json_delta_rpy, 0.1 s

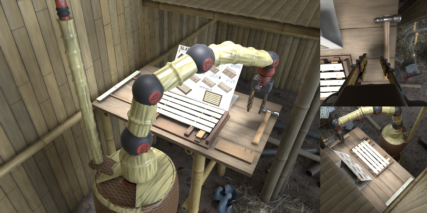R 628 -322 888, -1 1 -100, -2 -100 -1, 42. Base. Camera -522 -485 1713, 66 44 -61, 54 -84 -2

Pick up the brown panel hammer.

{"arm": {"position": {"x": 18.9, "y": -13.9, "z": -3.4}}}
